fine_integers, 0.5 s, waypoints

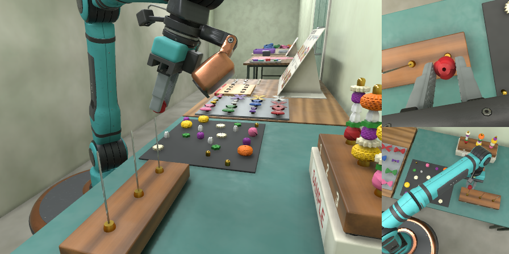R 447 -500 184, -37 6 -93, 16 99 0, 27. Camera 583 -982 301, -15 93 -32, 99 15 -4
44725,-49972,18416,-2182,-27472,-426,2668

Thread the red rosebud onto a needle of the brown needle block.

43950,-50326,16877,-2097,-27488,-421,2413
